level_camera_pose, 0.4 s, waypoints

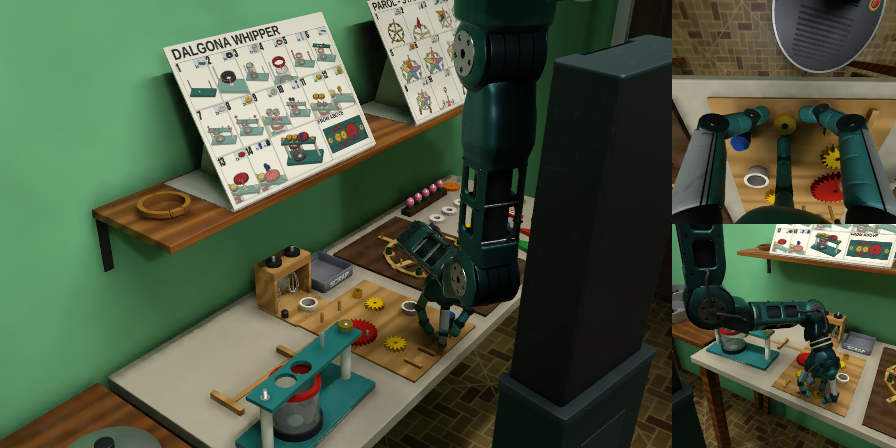R 222 877 1217, 0 100 0, -93 0 -37, 41, tips 0 -29 152, 25 14 152, -25 15 152. Base. Camera 1698, 0 45 89, 100 0 0
R556719554500600500407500463041t500500500i500500500m500500500 B500500500

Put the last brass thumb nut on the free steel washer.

R556719554500600500407500463029t500507500i495497500m506496500
